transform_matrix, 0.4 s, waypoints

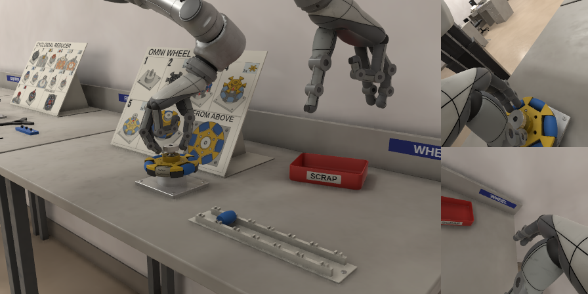R 652 -172 1015, 0 0 -100, 100 0 0, 104, tips 9 -10 133, 26 112 135, 7 113 135, -11 43 71. L 489 152 888, 0 -1 -100, 100 -10 0, 37, tips 14 -24 134, 26 -77 135, 7 -77 135, -11 -44 71. Camera 243 -661 1114, 39 88 -26, 91 -40 0
right matrix: 0.000 1.000 -0.002 0.652 1.000 0.000 0.000 -0.172 0.000 -0.002 -1.000 1.015; gripper: 0.104; thumb: 0.009 -0.010 0.133; index: 0.026 0.112 0.135; middle: 0.007 0.113 0.135; ring: -0.011 0.043 0.071
left matrix: 0.097 0.995 0.001 0.489 0.995 -0.097 -0.013 0.152 -0.013 0.002 -1.000 0.888; gripper: 0.037; thumb: 0.014 -0.024 0.134; index: 0.026 -0.077 0.135; middle: 0.007 -0.077 0.135; ring: -0.011 -0.044 0.071

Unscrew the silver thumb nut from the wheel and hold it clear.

right matrix: 0.000 1.000 -0.001 0.652 1.000 0.000 0.000 -0.173 0.000 -0.001 -1.000 1.015; ring: -0.012 0.043 0.072
left matrix: 0.784 0.621 0.002 0.489 0.621 -0.784 -0.003 0.150 0.000 0.003 -1.000 0.888; gripper: 0.027; thumb: 0.015 -0.030 0.134; index: 0.026 -0.071 0.135; middle: 0.007 -0.071 0.135
